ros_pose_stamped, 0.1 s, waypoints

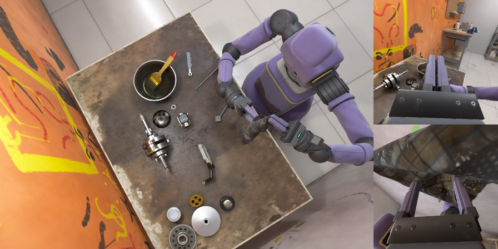R 423 104 184, -11 93 35, -4 35 -94, 56. L 434 146 380, 44 -87 24, -89 -45 0, 2. Camera 729 160 1185, -8 -16 -98, -86 51 -1
right_pose: {position: {x: 0.4228, y: 0.1038, z: 0.1841}, orientation: {x: -0.567, y: -0.034, z: 0.051, w: 0.821}}
right_gripper: {position: 0.0560}
left_pose: {position: {x: 0.4340, y: 0.1455, z: 0.3801}, orientation: {x: 0.524, y: -0.325, z: 0.671, w: 0.411}}
left_gripper: {position: 0.0019}

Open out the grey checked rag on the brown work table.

right_pose: {position: {x: 0.4220, y: 0.1041, z: 0.1840}, orientation: {x: -0.568, y: -0.034, z: 0.051, w: 0.820}}
right_gripper: {position: 0.0530}
left_pose: {position: {x: 0.4335, y: 0.1449, z: 0.3805}, orientation: {x: 0.523, y: -0.327, z: 0.670, w: 0.412}}
left_gripper: {position: 0.0047}
